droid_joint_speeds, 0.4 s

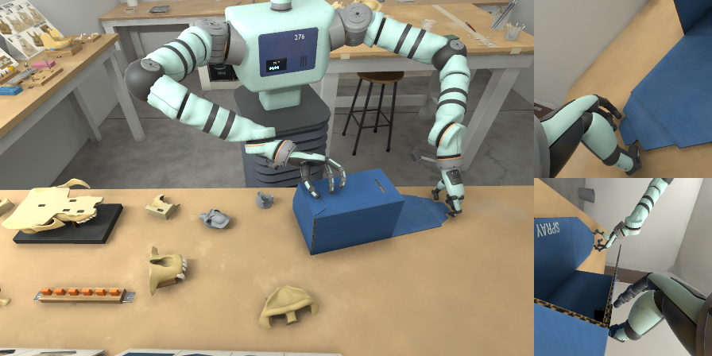R joints 87 57 -103 112 138 36 -116, 542 -54 157, 83 15 -53, 3 95 32, 34, tips 4 12 104, 17 46 105, 3 71 105. L joints 59 63 -74 88 61 -49 68, 563 301 3, -1 0 -100, -100 4 1, 32, tips 12 -9 96, 13 -70 95, 5 -36 62. Torso joints 308. Base. Camera 993 -299 655, -72 16 -67, 26 96 -4

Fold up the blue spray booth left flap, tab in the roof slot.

[0.00, 0.00, 0.00, 0.00, 0.00, 0.00, 0.00, 0.54, 0.000, 0.000, 0.000, 0.000, 0.000, 0.000, 0.000, 0.000, 0.000, 0.00, 0.00, 0.00, 0.00, -0.01, 0.00, 0.01, 0.90, 0.001, -0.037, -0.002, 0.004, 0.037, -0.006, 0.000, -0.002, -0.011, 0.000, 0.000, 0.000, 0.000]
